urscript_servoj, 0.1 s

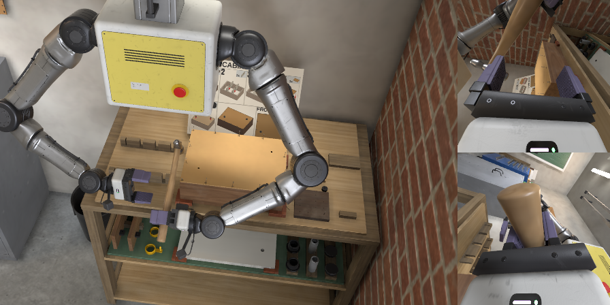R joints -33 39 -94 96 6 33 19, -264 -16 209, 0 100 0, -50 0 86, 31. L joints -16 45 -102 108 17 28 50, -155 35 205, -1 -100 0, 0 0 -100, 94. Torso joints 527. Base. Camera -1106 -267 1416, 69 4 -73, 11 -99 5
servoj([-0.5817, 0.6786, -1.6421, 1.6740, 0.1006, 0.5757, 0.3332]) # right
rq_move(172) # right
servoj([-0.2733, 0.7885, -1.7819, 1.8897, 0.3047, 0.4939, 0.8780]) # left
rq_move(1) # left
set_torso([0.527])
set_base([0.000, 0.000, 0.0000])

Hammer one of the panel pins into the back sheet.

servoj([-0.6750, 0.7433, -1.5983, 1.8643, 0.0556, 0.4552, 0.1861]) # right
rq_move(255) # right
set_base([0.000, 0.000, 0.0001])
